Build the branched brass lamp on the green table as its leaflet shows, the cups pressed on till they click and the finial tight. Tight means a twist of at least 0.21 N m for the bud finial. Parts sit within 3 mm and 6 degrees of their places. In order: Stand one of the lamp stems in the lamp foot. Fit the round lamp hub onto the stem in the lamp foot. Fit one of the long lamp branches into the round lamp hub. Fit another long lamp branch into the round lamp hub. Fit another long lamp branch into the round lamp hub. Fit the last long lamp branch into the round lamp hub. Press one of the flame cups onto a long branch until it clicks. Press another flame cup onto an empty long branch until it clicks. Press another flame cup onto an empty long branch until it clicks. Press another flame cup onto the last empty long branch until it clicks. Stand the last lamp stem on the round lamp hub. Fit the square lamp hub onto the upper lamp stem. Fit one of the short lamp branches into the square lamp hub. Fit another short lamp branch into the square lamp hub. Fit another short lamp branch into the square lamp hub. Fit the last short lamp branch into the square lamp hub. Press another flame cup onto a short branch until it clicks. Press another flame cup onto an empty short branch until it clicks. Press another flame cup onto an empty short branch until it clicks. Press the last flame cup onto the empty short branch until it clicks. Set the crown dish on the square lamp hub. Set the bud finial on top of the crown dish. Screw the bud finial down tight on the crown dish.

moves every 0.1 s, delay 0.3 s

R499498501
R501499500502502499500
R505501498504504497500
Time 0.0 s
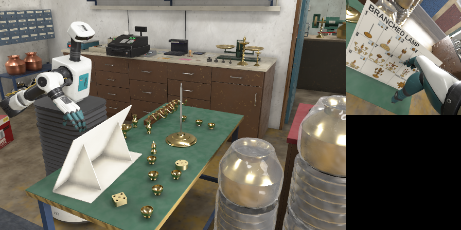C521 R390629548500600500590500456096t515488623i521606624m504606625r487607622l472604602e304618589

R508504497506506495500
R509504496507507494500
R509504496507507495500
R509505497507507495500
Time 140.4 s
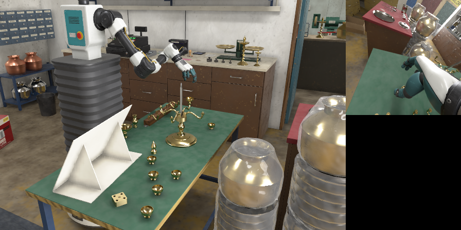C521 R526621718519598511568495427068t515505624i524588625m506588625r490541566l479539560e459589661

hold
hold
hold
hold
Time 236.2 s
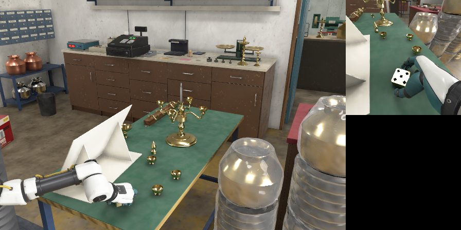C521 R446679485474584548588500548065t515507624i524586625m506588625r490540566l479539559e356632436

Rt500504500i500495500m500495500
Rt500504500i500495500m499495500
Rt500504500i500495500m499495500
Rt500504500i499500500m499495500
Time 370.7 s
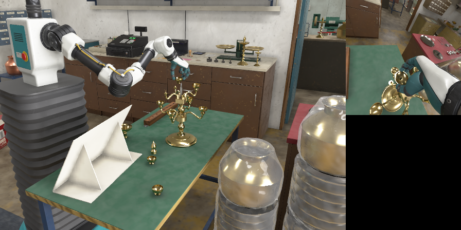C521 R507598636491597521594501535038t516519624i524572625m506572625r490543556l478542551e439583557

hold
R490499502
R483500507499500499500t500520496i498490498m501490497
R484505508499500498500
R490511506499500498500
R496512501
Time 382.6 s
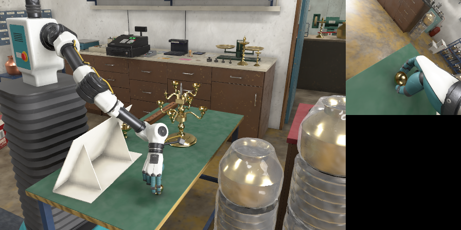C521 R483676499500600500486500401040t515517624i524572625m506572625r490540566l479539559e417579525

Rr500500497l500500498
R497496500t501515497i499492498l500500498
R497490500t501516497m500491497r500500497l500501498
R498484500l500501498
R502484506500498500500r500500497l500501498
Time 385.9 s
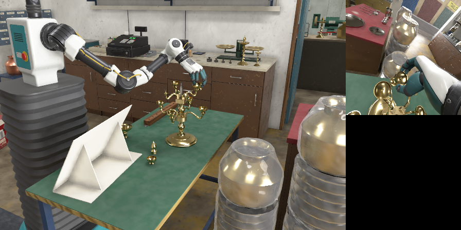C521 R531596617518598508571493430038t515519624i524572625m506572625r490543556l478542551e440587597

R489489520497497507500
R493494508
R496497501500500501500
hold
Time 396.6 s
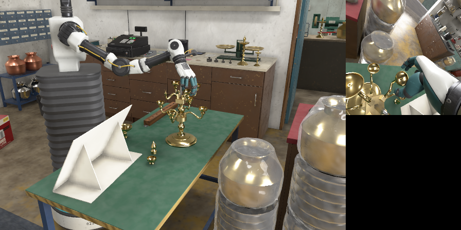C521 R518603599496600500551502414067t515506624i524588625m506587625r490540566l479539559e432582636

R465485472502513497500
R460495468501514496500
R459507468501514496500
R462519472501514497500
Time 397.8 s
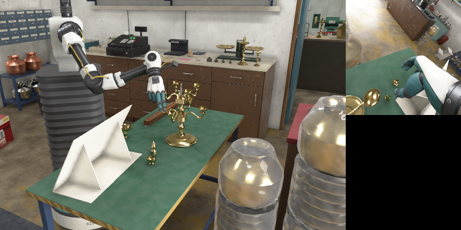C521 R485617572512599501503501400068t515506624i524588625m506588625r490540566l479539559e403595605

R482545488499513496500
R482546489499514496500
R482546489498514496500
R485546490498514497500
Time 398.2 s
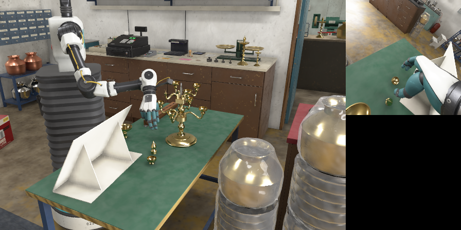C521 R477638566518598498482501402068t515506624i524588625m506588625r490540566l479539559e394600603

R489542491498512497500
R494534494498510497500
R498525496499506498500
R501514499500503499500
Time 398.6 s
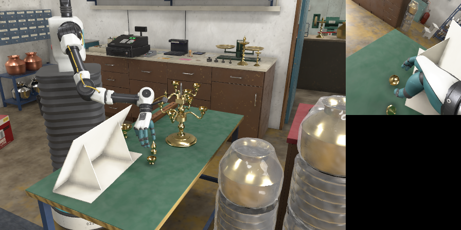C521 R471658561522597492462501407068t515506624i524588625m506588625r490540566l479539559e391605608

hold
hold
hold
R501507499499500500500
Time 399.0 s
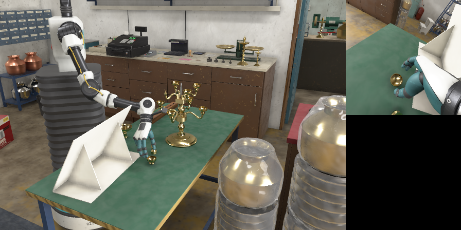C521 R471668560523597489455501411068t515506624i524588625m506588625r490540566l479539559e395607614

R503516498498500500500
R504518499
R504514500
R501507500
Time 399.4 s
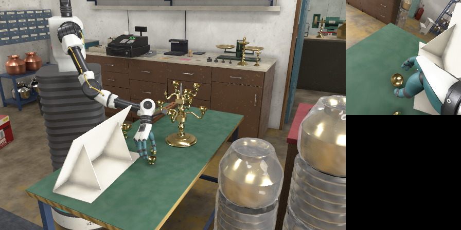C521 R471671559523597489455500411068t515506624i524588625m506588625r490540566l479539559e396607615

R499500501
hold
hold
Rt500506500i500495500m500495500
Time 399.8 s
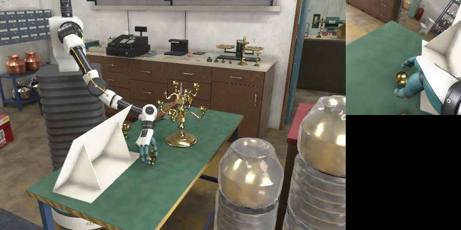C521 R473676558523597488455499411068t515506624i524588625m506588625r490540566l479539559e402606619

hold
Rt500506500i500495500m500495500
Rt500505500i500495500m500495500
Rt500504500i500495500m500495500
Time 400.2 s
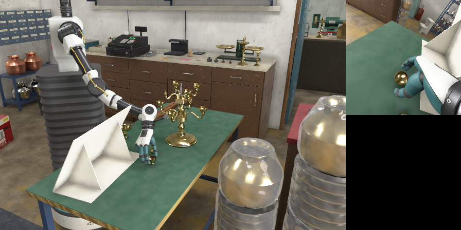C521 R472676559523596488455499411063t515508624i524586625m506586625r490540566l479539559e401606619

Rt500504500i500495500m500495500
Rt500504500i500495500m500495500
Rt500504500i500495500m500495500
Rt500504500i500495500m500495500
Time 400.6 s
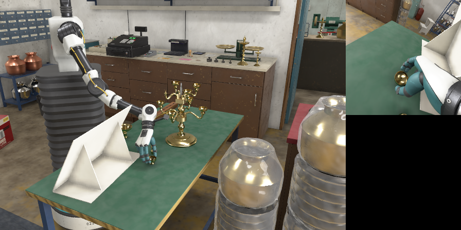C521 R472676559523596488455499411051t515514624i524580625m506579625r490540566l479539559e401606619

Rt500504500i500495500m500496500
Rt500499500i500495500m501500500
Rt500504500i500499500m500499500
Rt501512498i499496499m500495499r500500498l500500498
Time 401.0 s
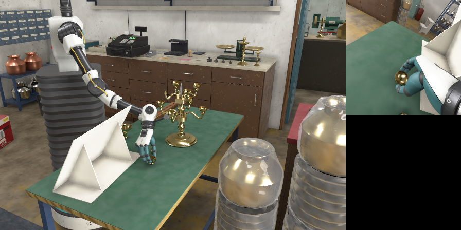C521 R472676559523596488455499411042t515517624i524574625m506574625r490540566l479539559e401606619

Rt501521496i499493498m500491497r500500497
Rt501520496i499491498m500491497l501500497
Rt501520496i499489498m500489497r500500497
Rr500500497l501501497
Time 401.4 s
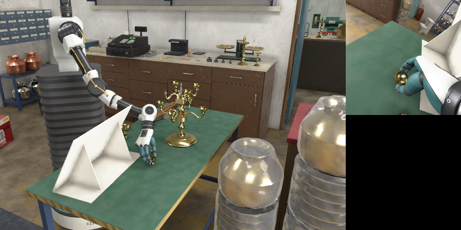C521 R472676559523596488455499411040t515519624i524573625m506573625r490540565l479539558e401606619

hold
Rt502521495r500500497l500500498
Rr500500497l500500498
R499497501
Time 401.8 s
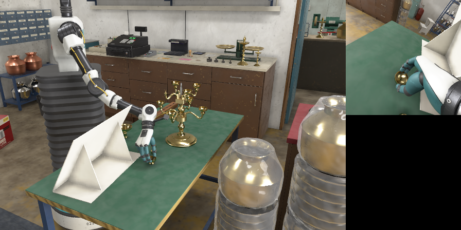C521 R472676559523596488455499411038t515519624i524572625m506573625r490540561l479540554e401606619

R499488500
R499481500r500501498l500501499
R499484501
hold
Rr499501499l500501499
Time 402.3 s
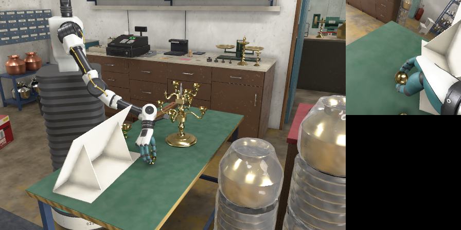C521 R472675559523596488455499411038t515519624i524572625m506573625r490540559l479540553e401606619

hold
hold
Rr500502499
R500494503500498500500
R501486507500495500500
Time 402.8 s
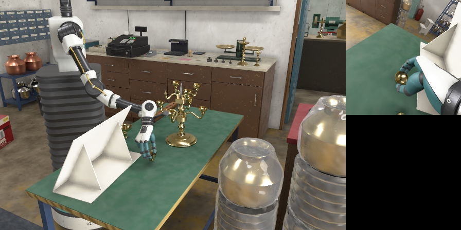C521 R472671559523596488455499411038t515519624i524572625m506573625r490541557l478542551e399606617

R502476512500492500500
R504468518500488500500
R505462522500484500500
R506458525500482500500
R507457525500482500500
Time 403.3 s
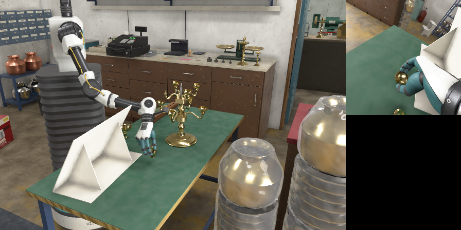C521 R473666561524597489461499408038t515519624i524572625m506573625r490543556l478542551e395607615

R507458525500483500500
R507457525500483501500
R507456526500482501500
R508455526500481500500
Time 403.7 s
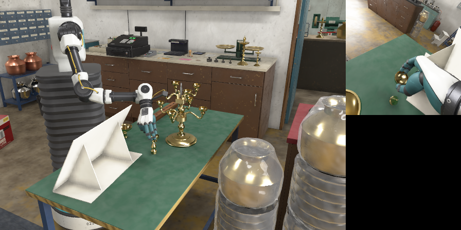C521 R477648573526596496488499401038t515519624i524572625m506573625r490543556l478542551e385606606

R508454526500481500500
R508454527500481500500
R507455527500481500500
R508454527500480500500
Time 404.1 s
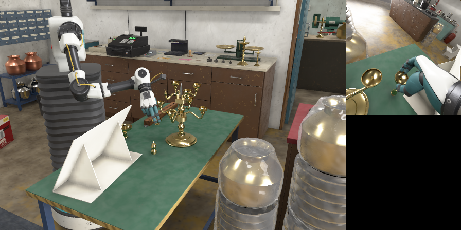C521 R480629583526597502515498401038t515519624i524572625m506573625r490543556l478542551e385600599

R508453527500481500500
R508455528500482500500
R508460527500483500500
R507472523500486500500
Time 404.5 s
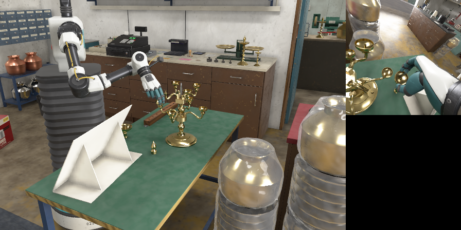C521 R483613593524597508539498408038t515519624i524572625m506573625r490543556l478542551e387595595

R505490516500490500500
R503502509500495500500
R501502504500498500500
hold
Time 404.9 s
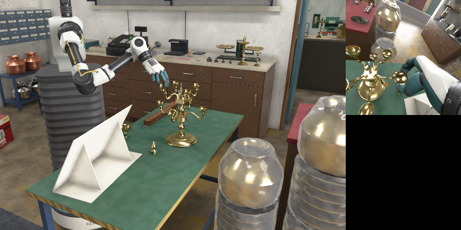C521 R486597604522597513560498420038t515519624i524572625m506573625r490543556l478542551e393591595

hold
hold
hold
R501499502
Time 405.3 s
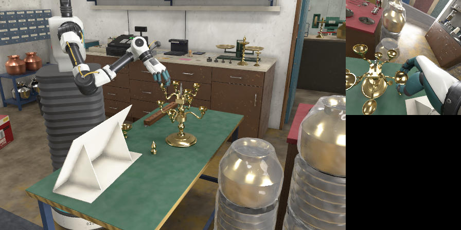C521 R487598606521597514564498423038t515519624i524572625m506573625r490543556l478542551e394593597

hold
hold
hold
R500498510
R501498519500500499500
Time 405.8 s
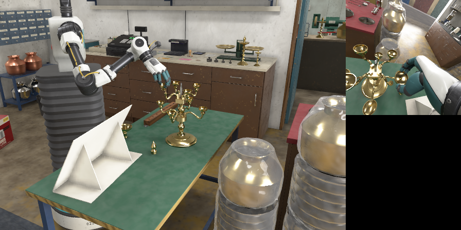C521 R487598606521597514564498423038t515519624i524572625m506573625r490543556l478542551e394593597

R503503519
R504509512
R503510505
R501507500
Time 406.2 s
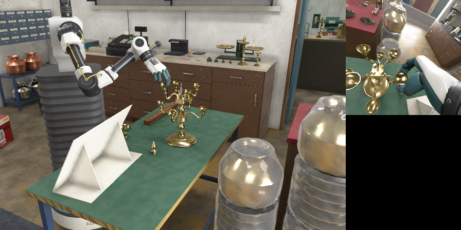C521 R487598610521597515564498423038t515519624i524572625m506573625r490543556l478542551e397598603

R500504498
R499503498
R499503500
R499503502
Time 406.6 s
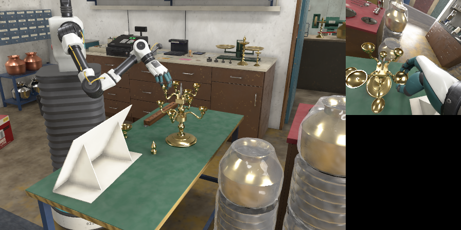C521 R489602613521597515564497423038t515519624i524572625m506573625r490543556l478542551e397602609

hold
hold
hold
R500500500500499499500
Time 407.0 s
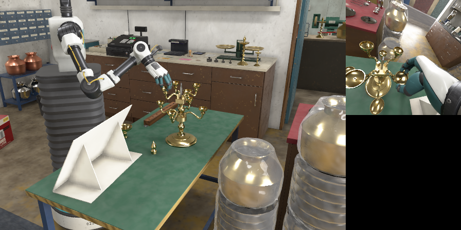C521 R489604612522597515564497423038t515520624i524572625m506573625r490543556l478542551e396602609

R500500500500498499500
R500500499500498499500
R500501500500498500500
R500503500
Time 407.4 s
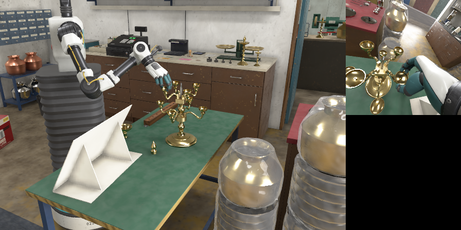C521 R489605612522596515565497424038t515520624i524572625m506573625r490543556l478542551e395602607

R500504501
hold
R501503502
hold
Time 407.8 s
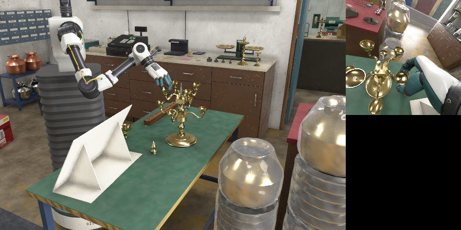C521 R489605611522596515566497425038t515519624i524572625m506573625r490543556l478542551e394601605

hold
Rt501511498i499495499m500495499
Rt501500500i500500501m500500501
Rt500498500i500502500m500502500
Rt500496500i500504500m500504500
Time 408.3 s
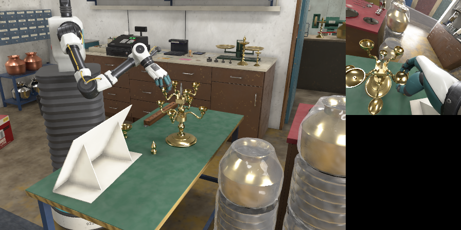C521 R489605611522596515566496425038t515519624i524572625m506572625r490543556l478542551e394601605

Rt499490500i500512499m500511499r500499502l500499501
Rt499488500i500515500m500513500r500497503l501497503
Rt500492500i500510500m500509500r500499505l500498505
Rt500498500i500503500r500499503
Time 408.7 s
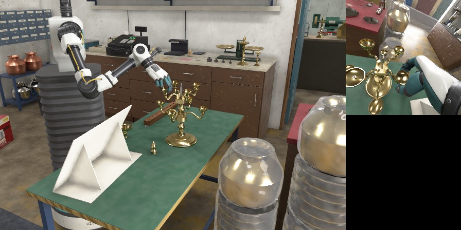C521 R489607611522596515566497425044t515516624i524575625m506575625r490543556l478542551e394602606

Rr500500502l500500502
Rr500501504l501500502
Rr500501504
hold
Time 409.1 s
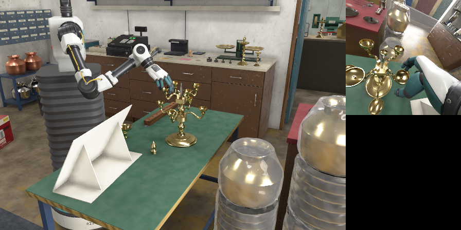C521 R489606611522596515566497425064t515507624i524586625m506586625r490541561l478539556e394602606

Rr500500502l500500502
Rr500499501
Rl500500502
R498492500r500499501
R496482498
R495480498
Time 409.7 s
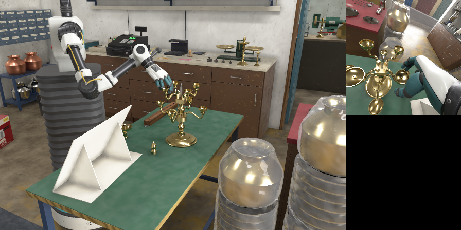C521 R489606611522596515566497425064t515507624i524586625m506586625r490542565l479539559e394602606

R497488500
hold
R500498502
hold
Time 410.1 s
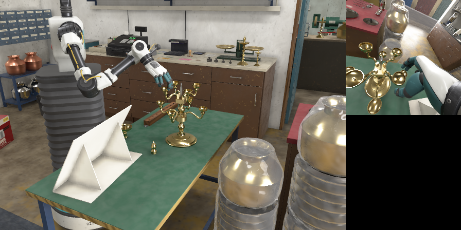C521 R488601610522596515566497425064t515507624i524586625m506586625r490541566l479539560e394598602

R500496498497500498500t500512500i500488500m500488500
R500493493492499496500
R497491489486498494500t500506500i500493500m500492500
R494490487480497492500t501505499i500498499m500498499r500500499l500500499
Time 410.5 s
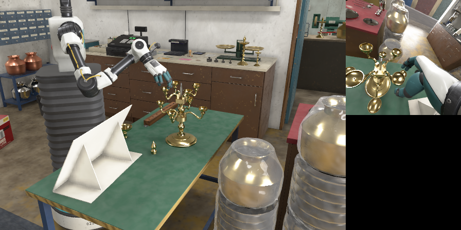C521 R488601610522596515566497425064t515507624i524586625m506586625r490541566l479539560e395598602

R485501492478496493500t500502500i500498500m500498500r500499500l501500500
R473519501482495497500t500503500i500497500
R465533509489495501500t500504500i500497500m500496500
R464538515496495504500t500499500i499500500m500499500
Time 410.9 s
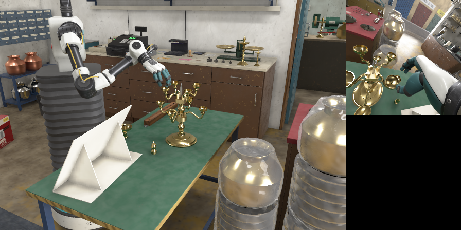C521 R487598605529596497567477429044t515517624i524576625m506576625r490541566l479539560e391599601

R464541518501495505500t500500501i500500501
R465540518505495505500t500499500i500500501r500501500
R465540518506496506500i500499500
R465540518507496507500
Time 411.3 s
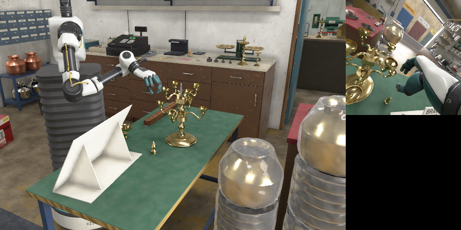C521 R472612608530594483573466441037t515521624i523573625m506573625r490540566l479539560e369604599

R465539519508497506500
R464538518508498506500
R462537518508498506500
R462536517508499506500
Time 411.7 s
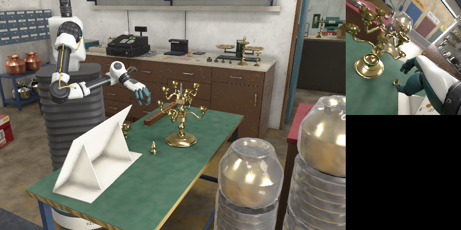C521 R459627614524597492578476443038t515520624i523573626m506573625r490540566l479539560e356605600

R463535516508500505500
R464533515508500505500
R471528513507500504500
R482521509505501502500
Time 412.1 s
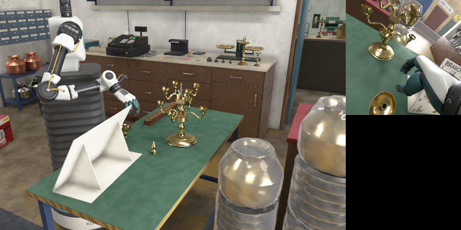C521 R442644622516599504581489443038t515520624i523573625m506573625r490540566l479539560e339607607

R492513505
R498505503
hold
hold
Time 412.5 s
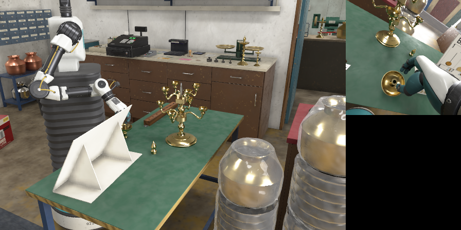C521 R429657628511598514581499441038t515520624i523573625m506573625r490540566l479539560e326607616

hold
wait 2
R501499501
R502499501
hold
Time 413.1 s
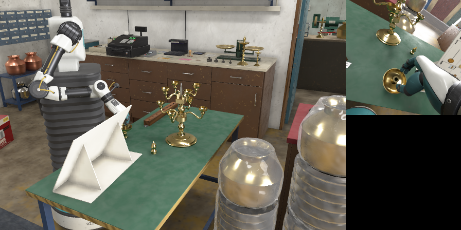C521 R429658628511598514581499441038t515520624i523573625m506573625r490540566l479539560e325607616

R501499501
hold
R500501501
R500508504500500501500
R501517507
R502519508
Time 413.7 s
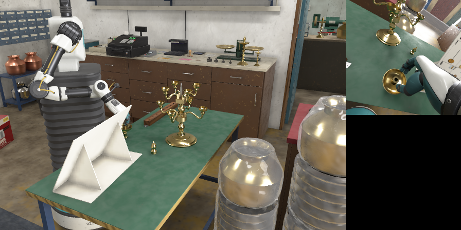C521 R429658628511598514581499441038t515520624i523573625m506573625r490540566l479539560e326607616

R502516506
R501508503
hold
hold
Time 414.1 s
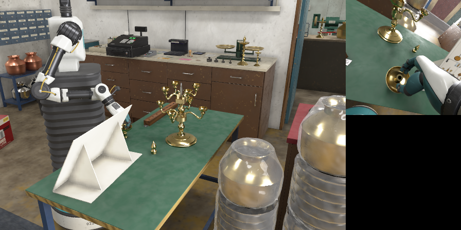C521 R429664630510598514581500441038t515520624i523573625m506573625r490540566l479539560e326610623

Rt500504500i500495500m500495500
hold
Rt500504500i500495500m500495500
Rt500504500i500495500m500495500
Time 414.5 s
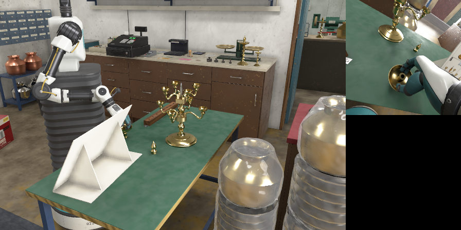C521 R430666630510598514581500441038t515520624i523573625m506573625r490540566l479539560e325611624

Ri500495500m500495500
Rt500503500i500495500m500495500
R501499501t500504500i500499500m500495500
Rm500495500
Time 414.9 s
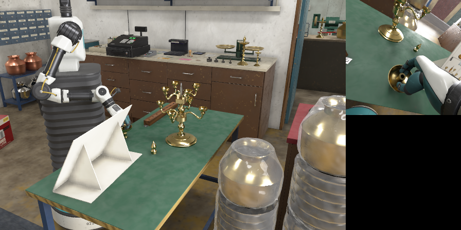C521 R429666630510598514581500441027t515525624i523567625m506567625r490540566l479539560e325611625

Rt500504500m500495500
Rt500503499i500497499m500498499
Rt501512497i499492498m500495497r500500498l500500498
Rt502521493i499488497m499490495r500500497
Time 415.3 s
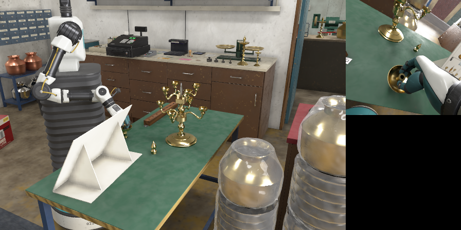C521 R430666630510598514581500441020t515528624i524564626m506562626r490540566l479539560e326611624

Rl500500497
Rt501519494r500500497
Rm500489495r500500497l501500497
hold
R500494501r500500497l501501498
